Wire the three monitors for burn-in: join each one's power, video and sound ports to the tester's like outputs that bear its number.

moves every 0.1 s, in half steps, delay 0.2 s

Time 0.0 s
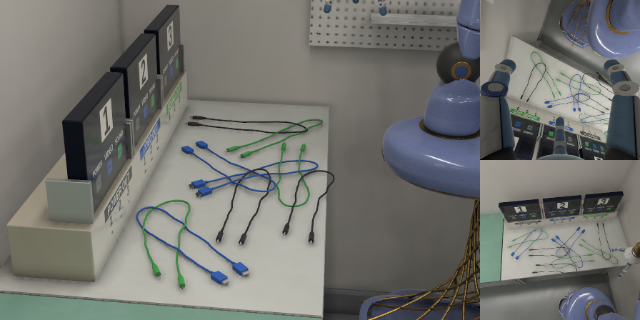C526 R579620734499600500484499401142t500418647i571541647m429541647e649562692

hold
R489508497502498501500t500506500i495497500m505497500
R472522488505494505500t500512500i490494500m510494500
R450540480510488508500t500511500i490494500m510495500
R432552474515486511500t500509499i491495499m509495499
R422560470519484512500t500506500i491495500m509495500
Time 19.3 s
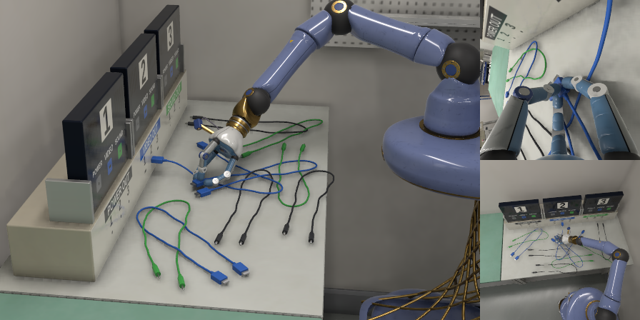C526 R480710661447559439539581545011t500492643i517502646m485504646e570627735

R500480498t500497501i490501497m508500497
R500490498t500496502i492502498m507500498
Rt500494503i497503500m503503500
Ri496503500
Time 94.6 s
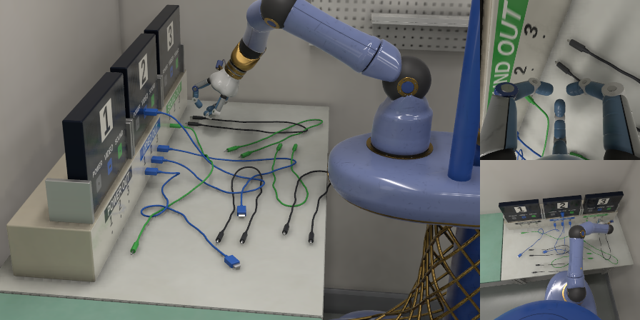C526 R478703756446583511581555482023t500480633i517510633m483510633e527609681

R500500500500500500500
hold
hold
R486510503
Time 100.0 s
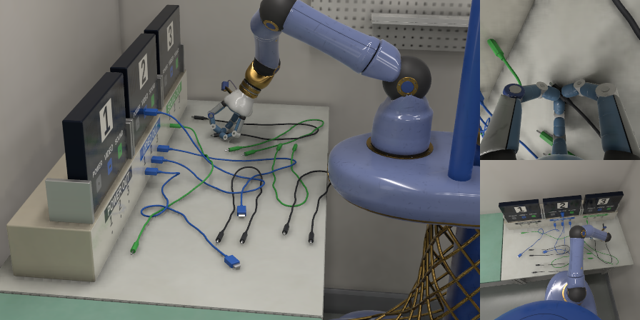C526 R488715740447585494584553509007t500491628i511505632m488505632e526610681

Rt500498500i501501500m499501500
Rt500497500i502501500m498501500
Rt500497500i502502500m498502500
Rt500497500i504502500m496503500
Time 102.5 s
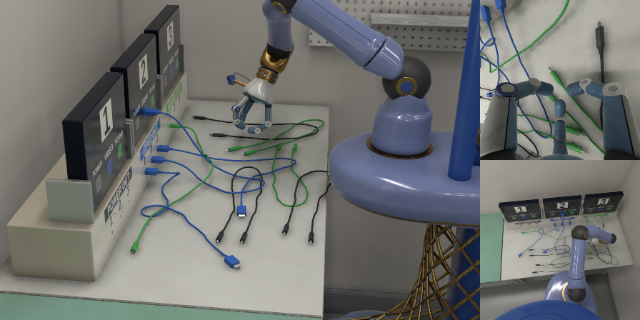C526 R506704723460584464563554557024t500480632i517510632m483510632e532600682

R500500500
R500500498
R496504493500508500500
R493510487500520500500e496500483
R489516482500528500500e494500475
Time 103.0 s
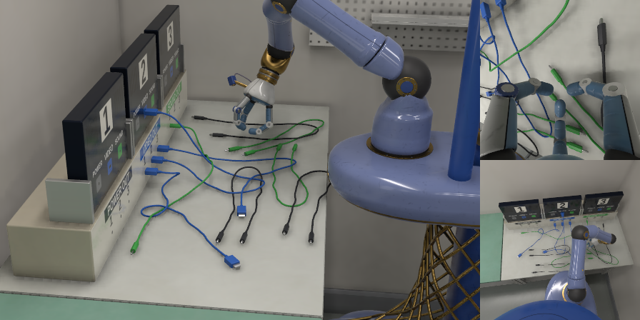C526 R506705722460585464563553557024t500480632i517510632m483510632e532600682

R487518483500532500500e495498472
R485516481500532500500
R485518481500530498500
R486526487500522500500
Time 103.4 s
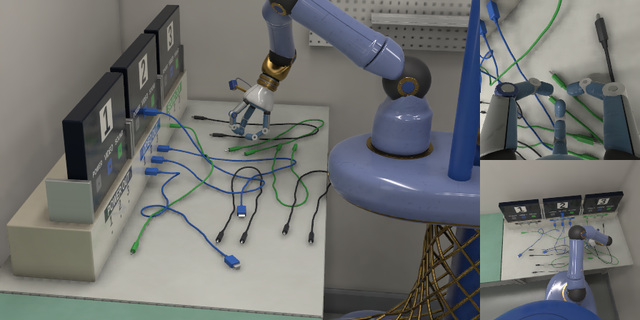C526 R503708719453584473573554542024t500480632i517510632m483510632e531600676

R487534491500514500500
R490534494500508500500
R493526498
R498514499
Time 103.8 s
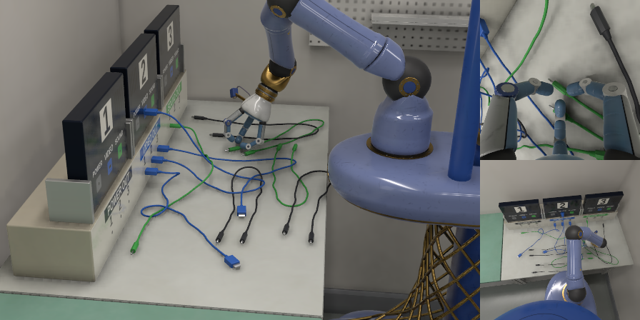C526 R501713717451584479579553531024t500480632i517510632m483510632e530601674

Ri501502501
Ri501503502
Rm500503502
Rt500503500i499502502m502502502
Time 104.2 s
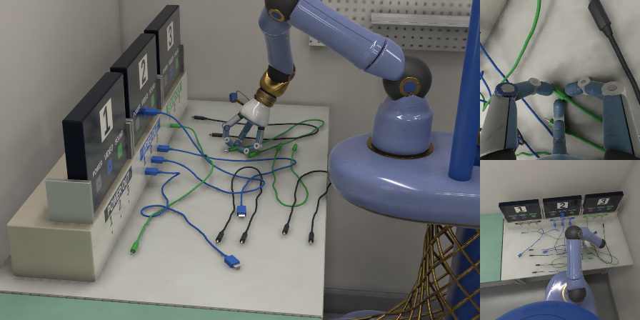C526 R500716717451585481579553530022t500480633i517508631m483508631e529603674

Rt500505500i496500501m504500501
Rt500505500
Rt500504500i496500501m504499501
Rt500499500i496500501m504499501
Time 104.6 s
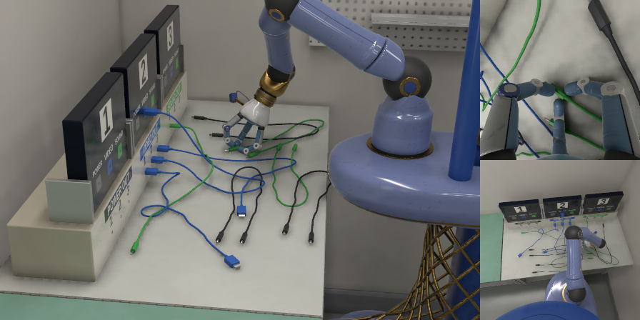C526 R500716717451585481579553530017t500484632i516507632m485507632e529603674

Ri496499500m504499500
Rt500502498i495499497m505499497
hold
R498506499t500504499i496501498
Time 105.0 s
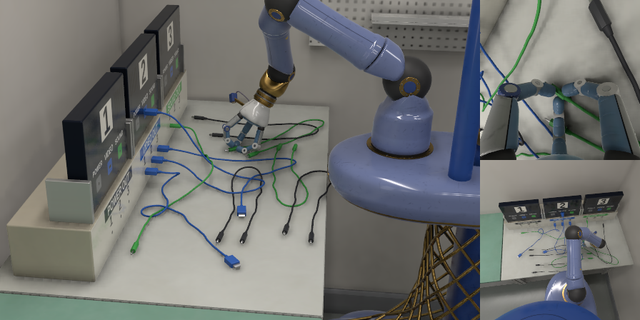C526 R500716717451585481579553530012t500484632i513504632m488504632e529603674

R498500499
R497494497t500503500i495500498m505500497
R500484498i494499497m506498496
R500476500t500502499i493498496m507497495
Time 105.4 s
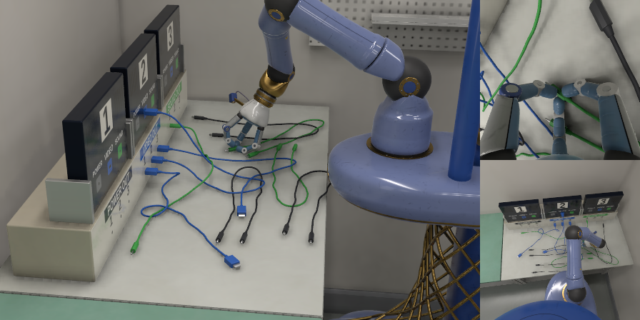C526 R500716716451585480579553530010t500487630i512505632m488505632e529603674

R500468500t500502499i492497495m508497495e509482487
R500468498m509497494
R500478498t500502499i491497494
Rt500502499i490497494m510496493
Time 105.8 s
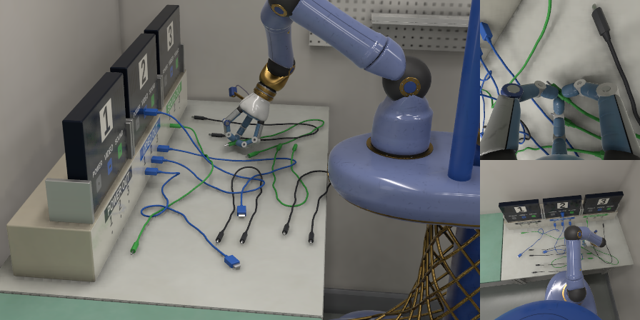C526 R500709716450585480579553530009t500488630i512505632m488505632e531599671

Rt500503499i489496493m511496492
Ri489496492m512496491
R500498502i488496492m513495491
R494488510t500503499i487496491m514495490
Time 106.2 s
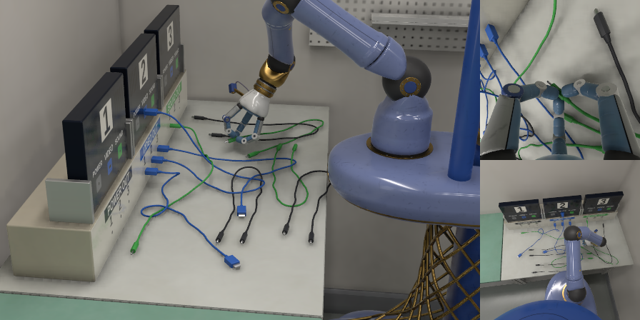C526 R500708716450584480579553530008t500490629i512505632m488505632e531598671

R486480518i487495490m514495489
R476478535499508504500t500503499i486495489m515495488
R464482552498518509500i485495489m516494488
R457492568497524513500t500504499i484495488m517494487
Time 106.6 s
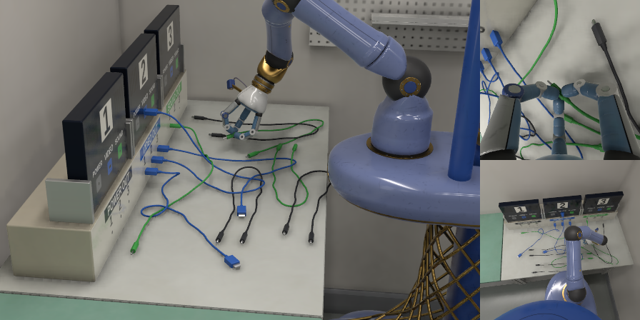C526 R498706719450584480579554530008t500490629i512505632m488505632e532597672

R451500578496530517500i484494487m517494486
R451504584497532519500t500505498i483494486m518494485e488536542
R450506582499532519500i482494485m519493484
R443508578500532518500i481493484m519493483
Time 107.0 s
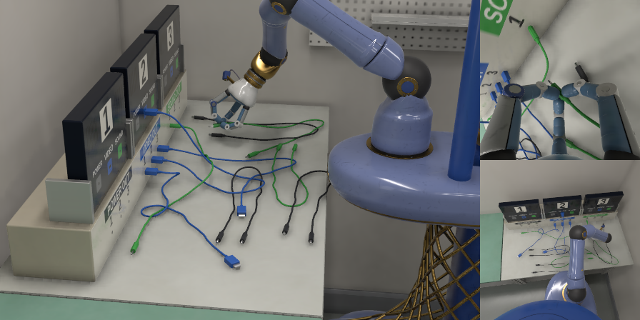C526 R488704734439578488577562513007t500490629i512505632m488505632e531600679

R439510569502532518500m520493483
R438512550502528516500t500504499
R441512529503520512500t500503500e484530500
R454508514502512508500i481494484e486524493
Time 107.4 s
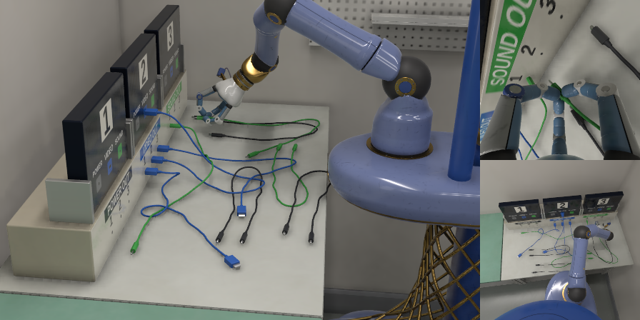C526 R475706750429570502570571497007t500491628i512505632m488505632e529608687

R468506506
Rt500502501m519494484
R496500499
hold
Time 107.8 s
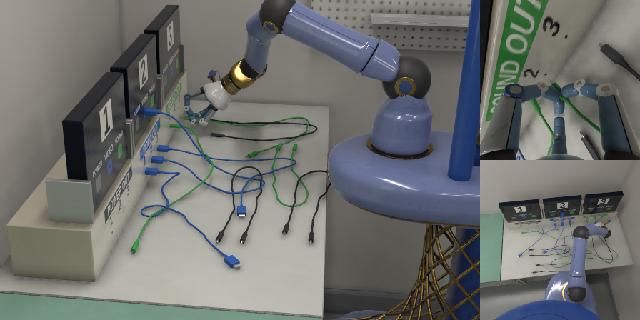C526 R466708753426567508567574492006t500492628i511505632m488505632e527613687

Rt500501501i482495485m519495484
Ri483495486m518495485
R498498500t500500501i483496486m518496485
R493498504500502502500t500500502
R487496505501504504500t500499502
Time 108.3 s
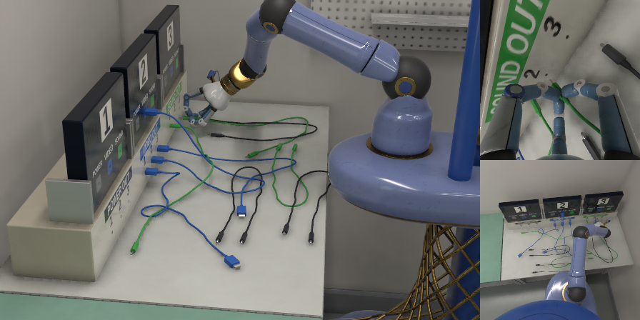C526 R466708753426567508567574492006t500492629i511505632m488505632e526613687

R487498505500504502500
R486498503i483496487
R488500501
R490500500
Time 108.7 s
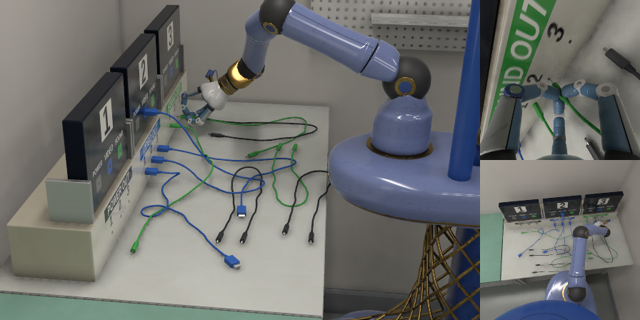C526 R464707754425566510565575491007t500491630i511505632m488505632e526614687

R492500500i483496486
hold
Ri482496485
Rm519495484
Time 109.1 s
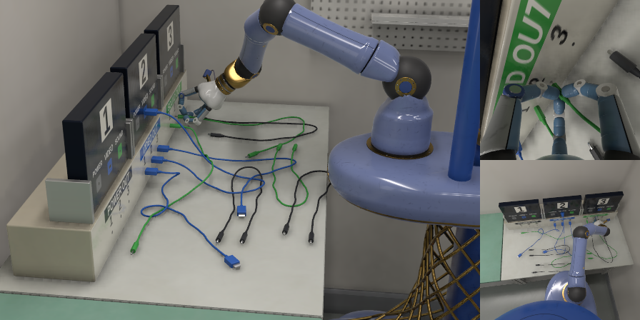C526 R462707754426566510565575491007t500490630i512505632m489505632e526614687

R498500500500500502500t500502500i480494482m521494481
R494500501501500506500t500503500i478493481m522493480
R492500502503500512500i478493480m523493479
R490500502501500514500m522493480
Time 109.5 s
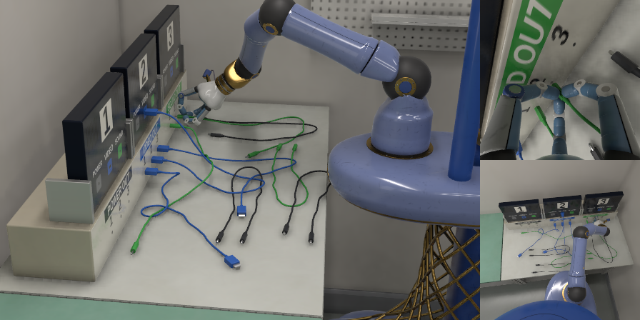C526 R462707754425565510565576491007t500490630i511505632m489505632e526614687

R488498503502500516500i479494481
R486498501502500516500m522493480
R484498502502500516500
R484498502
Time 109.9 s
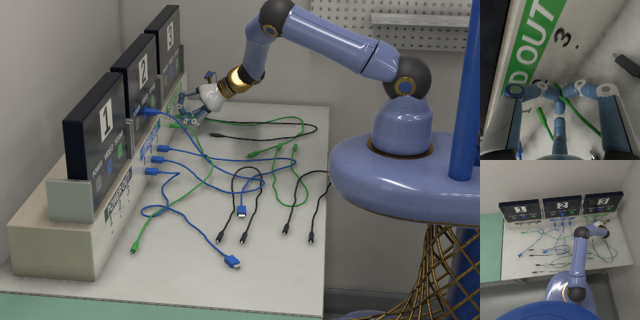C526 R461707754419557511557582493007t500491630i511506631m489506632e526616689

R484498502501500506500
R486498503
hold
Rt500501501
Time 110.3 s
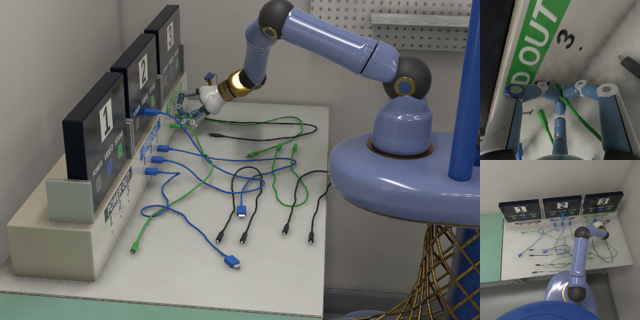C526 R460706755416553512552585493007t500492630i511507631m489507631e526618690

hold
R490498500
R498498500i479493482
R504498499
R504498499
R504498499i478493481
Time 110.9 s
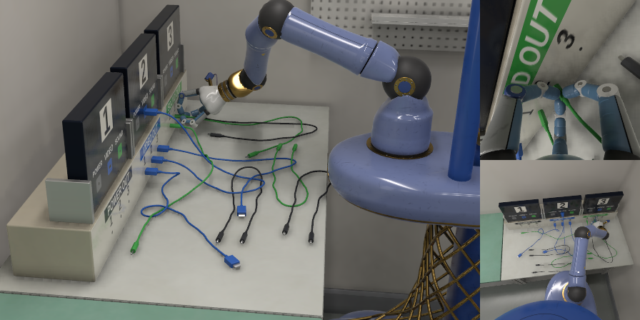C526 R460706755415552511552585493007t500491630i511507631m488507631e526617690

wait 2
Rt500501500i488496491m512496491
Rt500500499i499500500m501500500
Rt500499500i501501500m499501500
Rt500498500i501501500
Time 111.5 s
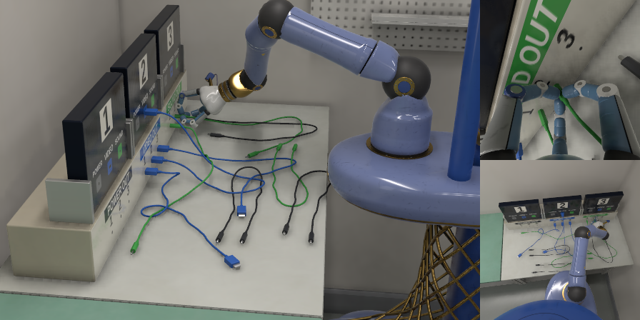C526 R460706754415552512552585493008t500491631i511506631m488506632e526617690

Rt500497500i502502499m499502499
Rt500496500i502502499m498502499
Rt500490501i508505500m492505500
Rt500490502i507504501
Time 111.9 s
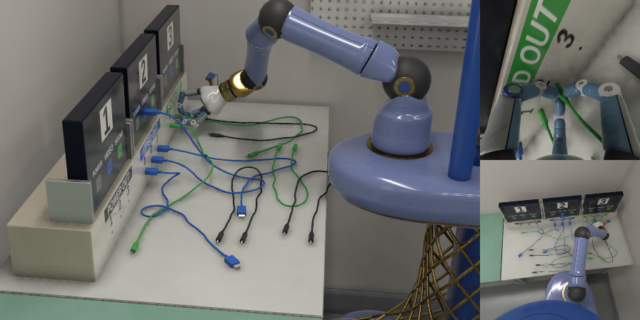C526 R460706754415552512552585493013t500488630i514508631m486508631e526617690

Ri504503502m496502501
R500500500
Rt500498501i500500501
hold
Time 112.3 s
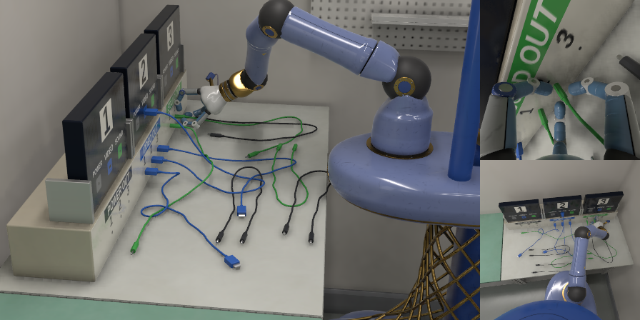C526 R460706754415552512552585493029t500478632i520512633m480511632e526617690

hold
R506490500t500502500i498498500m502499500
R516478498t500502499i497498498m502499499
R532468496t500506497i492495495m508496496e508470490
R546460495t500510495i488493492m512493492e514462488
R558454494t500500501i500500501m500500501e520454491
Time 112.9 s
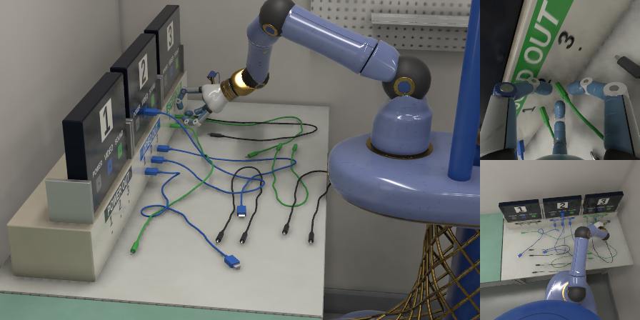C526 R462704754415552512551585493026t500479632i518510632m481511632e527615690

R566454492t500496503i505503504e523452492
R558460492m494504505
R546470495
R526484498
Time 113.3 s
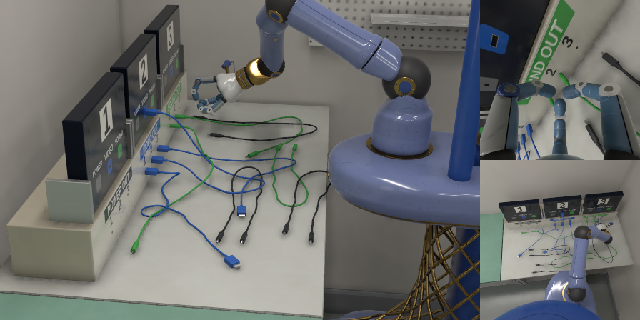C526 R476694753415552512551586494020t500481632i515508631m485509631e531604687

hold
hold
hold
R500498500 B499500500
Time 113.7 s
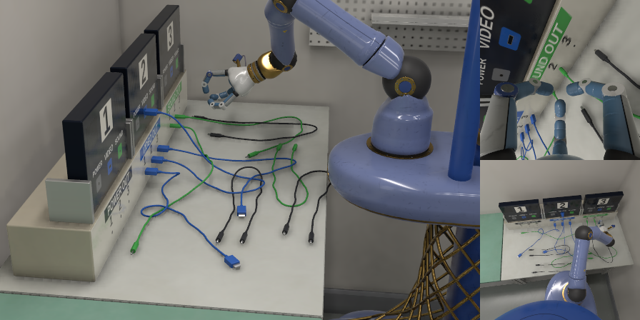C526 R480691752415552512552585493023t500480633i517510632m483510632e533601687

B491500500
B476501500
B461501500
B452501500
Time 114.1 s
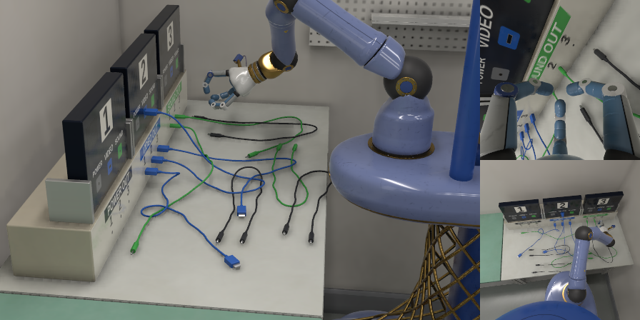C526 R482692752416552511552585493023t500480633i517510632m483510632e534601687

B451501500
B457501500
B469501500
hold
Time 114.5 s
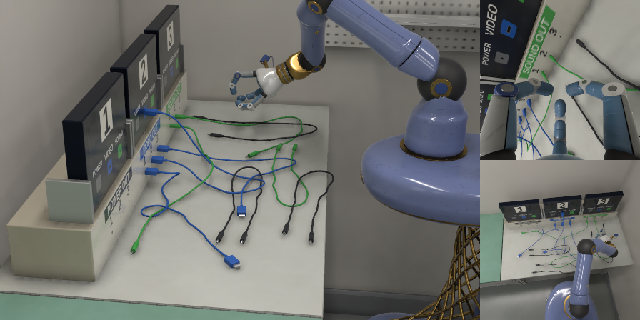C526 R504691749415552512551586493023t500480633i517510632m483510632e557601683

hold
hold
hold
hold
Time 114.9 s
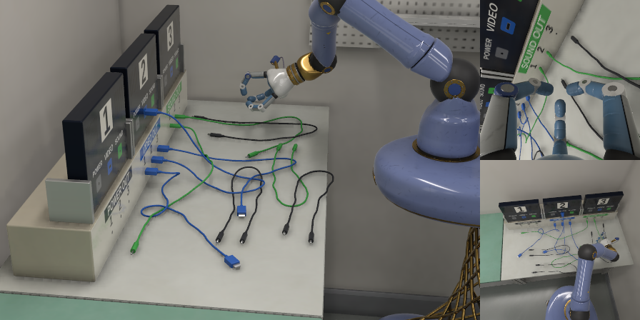C526 R507691748415552511552585493023t500480633i517510632m483510632e560601683

hold
R495504497500498494500
R490510494501494487500
R485516491501490479500
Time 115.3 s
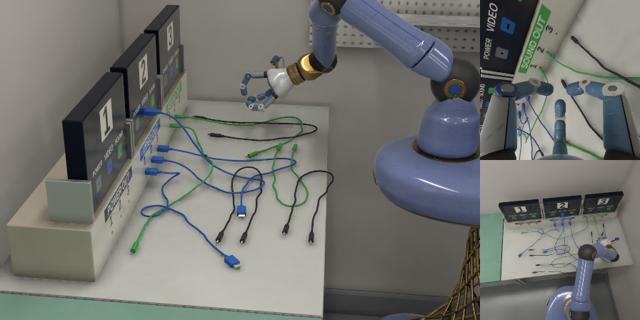C526 R507691748416553511553585494023t500480633i517510632m483510632e560601682

R481520490502486475500
R478520487501484473500
R479522489499484471500
R481522488499484471500
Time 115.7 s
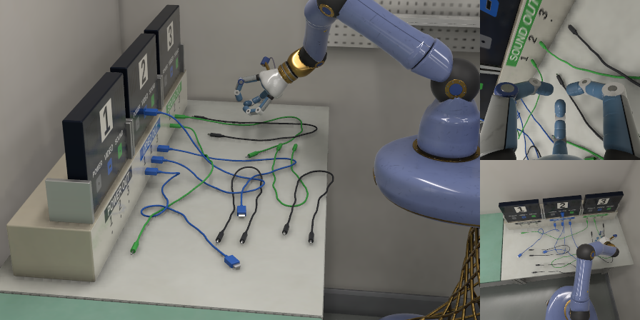C526 R504695746424565505565576499023t500480633i517510632m483510633e559602681

R483522488500484473500
R483520488500484475500
R483520490499484478500
R483518490498490484500
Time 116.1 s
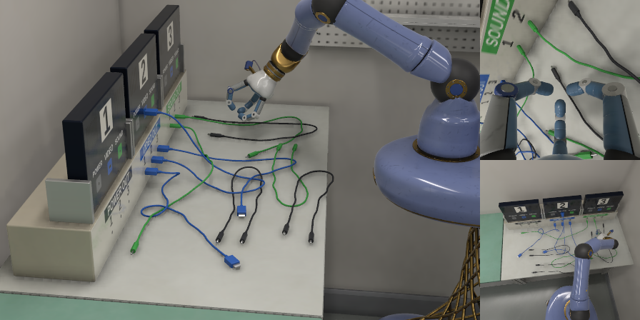C526 R500701743440580495580560509023t500480633i517510632m483510633e556607680

R487516491500494490500
R492510494
Re495508495
hold
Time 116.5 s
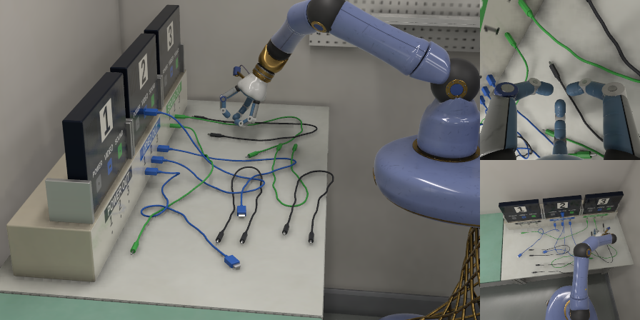C526 R498705741448585492584553513023t500480633i517510632m483510633e554611679

hold
R493504498500508500500
R485510498500516500500
R481512497500524500500
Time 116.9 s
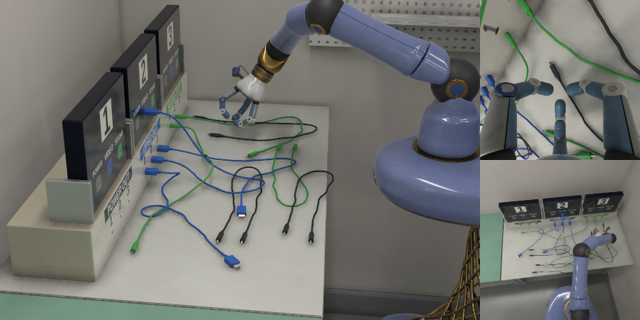C526 R497705741448585492584553512023t500480633i517510632m483510633e553612679

R481512497500528500500
R476514496500530502500
R474514496500530502500
R476512496500528500500
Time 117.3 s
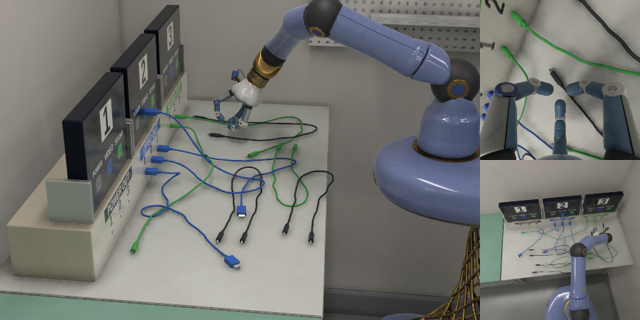C526 R492708740447585503584553495023t500480633i517510632m483510633e552613674

R478514495502526500500
R481526499502518500500e487526481
R486536501500510500500
R490534502
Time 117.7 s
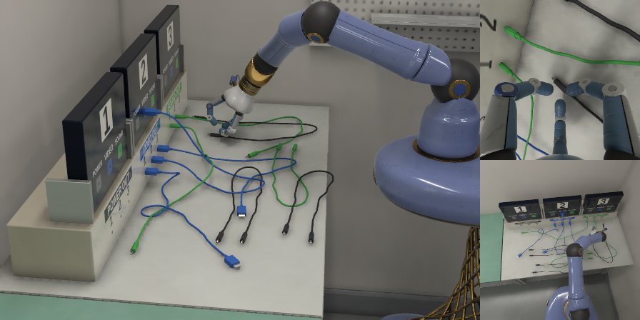C526 R488712740448585512582553480023t500480633i517510632m483510633e549616669

R494522501
R498516500
Ri501502501m499502501
Ri501503502
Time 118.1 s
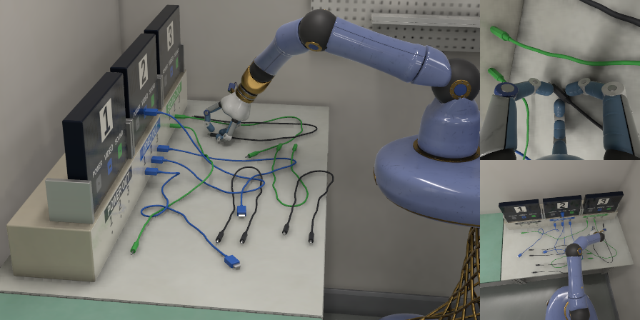C526 R487716740448585513582553478022t500480633i517508631m483508631e548619670

Rm499503502
Rt500504500i499502502m501502502
Rt500506500i497500502m503500502
Ri496500501m504500501
Rt500499500i496500501m505500501
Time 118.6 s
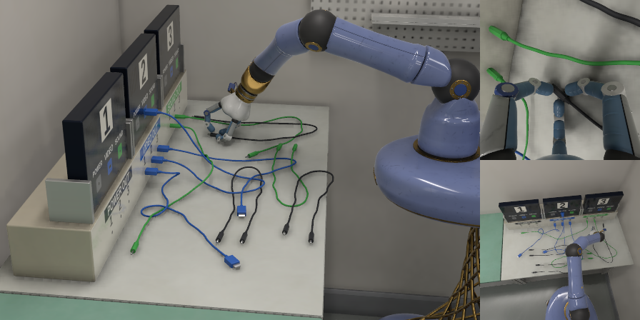C526 R487716740449585513582553478021t500481633i516508631m483508631e548619670

Rt500499500i495499500m505499500
Ri499502500m501502500
R496512499t500503498i496500497m504500497
R496506499t500504499i496500498m504500498
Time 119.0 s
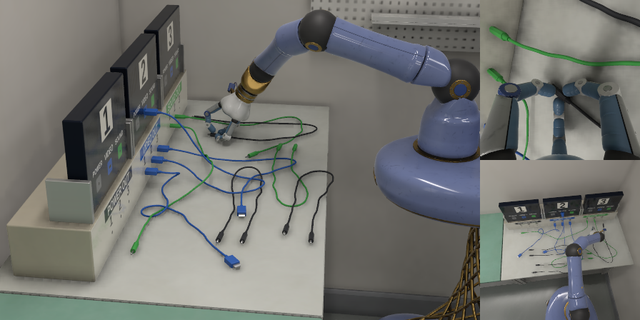C526 R487716740449585513582553478014t500483632i513505632m486505632e548619670

R498498499
R498488499
R500476498i495499497m505498497
R501466498t500502499m506498497
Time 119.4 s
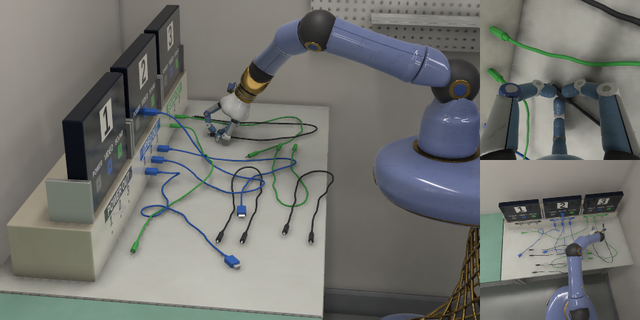C526 R486716740449585513582553478011t500486631i512505631m487506632e549619670

R501464498i494498496m506498496
R502476500t500503499i493498496m507498496
R500490500t500502499i492497495m508497495
Rm509497494
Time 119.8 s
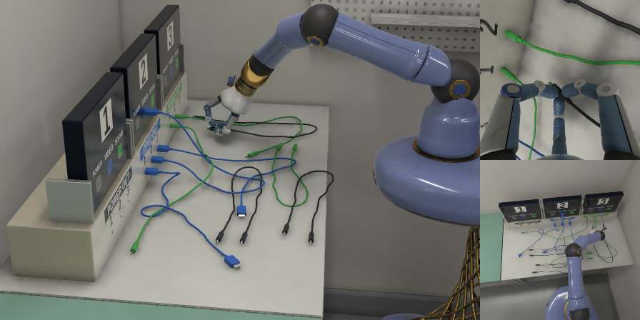C526 R486709740448585513582553478010t500488630i512505631m488505632e550614669

Rt500502499i491497494
Rt500502499i490497493m510497493
R500498500i489497493m511496493
R498486492t500502499i488497492m512496492e501496485
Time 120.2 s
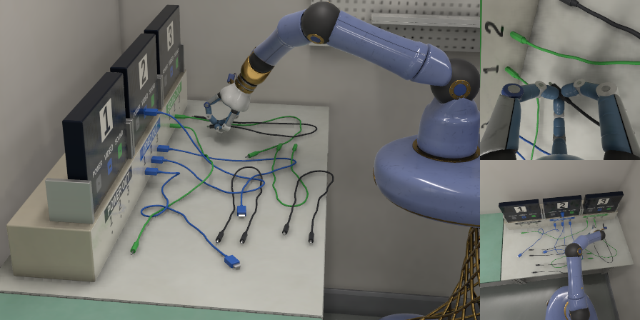C526 R486708740448585513582553478008t500489629i512504631m488505632e550614669

R496472483t500503499i487497491m512496491
R498452467502500501500m513495490
R503436456501498504500i486496490m514495490
R509426446501498504500t500503499m515494489
